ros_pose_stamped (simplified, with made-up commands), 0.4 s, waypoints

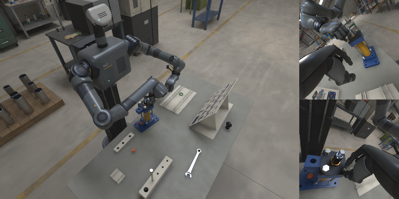R 349 80 1008, -8 -4 -100, -78 63 3, 3, tips 16 33 123, 25 60 124, 6 45 64, -14 43 56. L 360 257 976, 5 -27 -96, -15 95 -27, 14, tips 16 -25 123, 25 -67 125, 6 -44 75, -13 -40 67. Base. Camera 884 -540 1839, -48 53 -70, 78 63 -6
right_pose: {position: {x: 0.3487, y: 0.0795, z: 1.0081}, orientation: {x: 0.432, y: -0.901, z: 0.002, w: 0.044}}
right_gripper: {position: 0.0033}
right_thumb: {thumb_x: 0.0164, thumb_y: 0.0326, thumb_z: 0.1229}
right_index: {index_x: 0.0247, index_y: 0.0599, index_z: 0.1242}
right_middle: {middle_x: 0.0056, middle_y: 0.0448, middle_z: 0.0637}
right_ring: {ring_x: -0.0135, ring_y: 0.0426, ring_z: 0.0565}
left_pose: {position: {x: 0.3604, y: 0.2565, z: 0.9758}, orientation: {x: -0.078, y: 0.988, z: -0.136, w: 0.012}}
left_gripper: {position: 0.0136}
left_thumb: {thumb_x: 0.0165, thumb_y: -0.0253, thumb_z: 0.1234}
left_index: {index_x: 0.0254, index_y: -0.0672, index_z: 0.1245}
left_middle: {middle_x: 0.0056, middle_y: -0.0436, middle_z: 0.0747}
left_ring: {ring_x: -0.0131, ring_y: -0.0402, ring_z: 0.0665}
base: {forward: 0.0000, left: 0.0000, turn_left: 0.000}

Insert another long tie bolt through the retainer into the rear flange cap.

right_pose: {position: {x: 0.3478, y: 0.0792, z: 1.0067}, orientation: {x: 0.432, y: -0.901, z: 0.002, w: 0.044}}
right_gripper: {position: 0.0000}
right_thumb: {thumb_x: 0.0192, thumb_y: 0.0429, thumb_z: 0.1199}
right_index: {index_x: 0.0237, index_y: 0.0494, index_z: 0.1205}
right_middle: {middle_x: 0.0056, middle_y: 0.0449, middle_z: 0.0637}
right_ring: {ring_x: -0.0134, ring_y: 0.0426, ring_z: 0.0564}
left_pose: {position: {x: 0.3602, y: 0.2564, z: 0.9759}, orientation: {x: -0.078, y: 0.988, z: -0.136, w: 0.012}}
left_gripper: {position: 0.0138}
left_thumb: {thumb_x: 0.0162, thumb_y: -0.0249, thumb_z: 0.1234}
left_index: {index_x: 0.0257, index_y: -0.0672, index_z: 0.1245}
left_middle: {middle_x: 0.0056, middle_y: -0.0443, middle_z: 0.0747}
left_ring: {ring_x: -0.0132, ring_y: -0.0402, ring_z: 0.0663}
